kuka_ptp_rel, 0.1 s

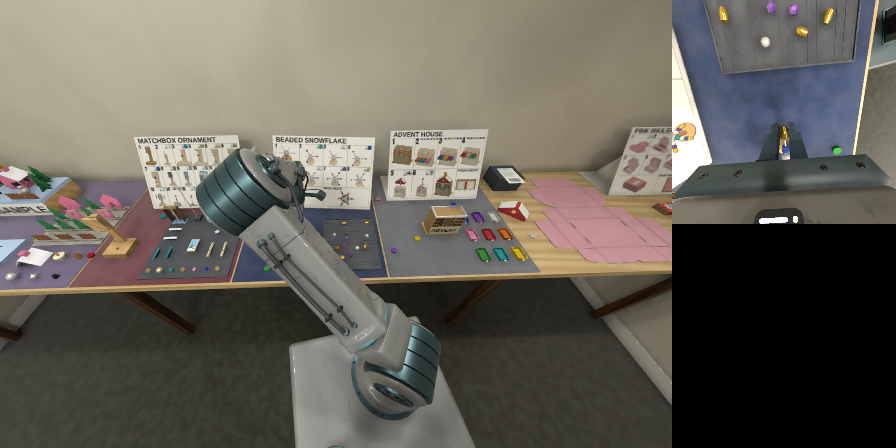R joints -52 44 -50 101 41 54 85, 554 152 103, 0 1 -100, -98 17 0, 12. Torso joints 505. Base. Camera 0 134 712, 65 -14 -75, -21 -98 0

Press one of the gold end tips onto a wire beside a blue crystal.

GRIP(8.4)
